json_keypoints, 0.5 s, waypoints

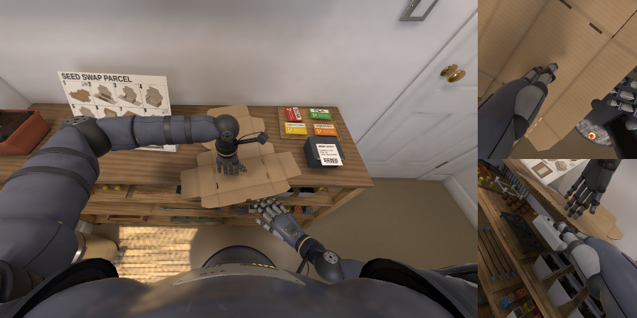R 266 -114 777, 32 25 -91, 73 55 41, 26, tips 55 104 74, 26 141 100, 4 150 106, -18 140 102, -40 123 85. L 364 20 894, -73 1 -68, -68 1 73, 30, tips 55 -104 74, 27 -143 97, 5 -155 100, -18 -145 98, -40 -123 85. Base. Head 0 56. Camera 119 0 1425, 56 0 -83, 0 -100 0
{"right": {"points": [227.3, -144.2, 886.4, 249.1, -126.5, 767.5, 282.9, -101.0, 786.5], "thumb": [55.4, 104.2, 74.2], "index": [26.5, 140.9, 100.3], "middle": [4.5, 150.3, 106.0], "ring": [-18.4, 140.5, 101.9], "little": [-40.2, 122.9, 85.1]}, "left": {"points": [451.4, 19.1, 976.3, 346.8, 20.1, 912.4, 381.1, 19.7, 875.9], "thumb": [55.4, -104.2, 74.2], "index": [26.8, -143.4, 96.7], "middle": [5.2, -155.2, 100.1], "ring": [-17.8, -144.7, 97.5], "little": [-39.7, -123.2, 84.9]}, "base": [0.0, 0.0, 0.000], "head": [0.001, 0.976]}

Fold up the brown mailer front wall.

{"right": {"points": [236.3, -142.3, 903.5, 257.3, -125.2, 784.3, 291.5, -99.7, 803.1], "thumb": [55.3, 104.3, 74.1], "index": [26.9, 143.4, 97.0], "middle": [4.5, 153.7, 101.3], "ring": [-16.5, 148.6, 92.7], "little": [-40.1, 123.9, 84.3]}, "left": {"points": [454.1, 20.7, 968.0, 346.8, 22.2, 908.5, 380.2, 21.5, 870.1], "thumb": [55.4, -104.3, 74.1], "index": [26.5, -143.5, 96.2], "middle": [6.0, -157.3, 94.9], "ring": [-18.0, -144.3, 98.0], "little": [-39.8, -123.1, 84.5]}, "base": [-0.1, 0.0, 0.000], "head": [0.013, 0.973]}
